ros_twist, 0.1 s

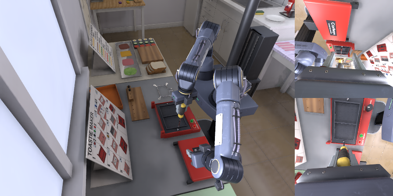R 376 265 1023, 1 -1 -100, -98 -19 -1, 29. L 388 485 1006, 0 -71 -71, 100 1 0, 56. Base. Camera 662 840 1691, -14 -71 -69, -98 20 -1

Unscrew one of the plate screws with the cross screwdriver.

right_twist: {linear: {x: 0.000, y: 0.000, z: 0.000}, angular: {x: 0.00, y: 0.00, z: 0.00}}
right_gripper: {position: 0.000}
left_twist: {linear: {x: 0.000, y: 0.000, z: 0.000}, angular: {x: 0.00, y: 0.00, z: 0.00}}
left_gripper: {position: 0.056}
cmd_vel: {linear: {x: 0.000, y: 0.000}, angular: {z: 0.00}}
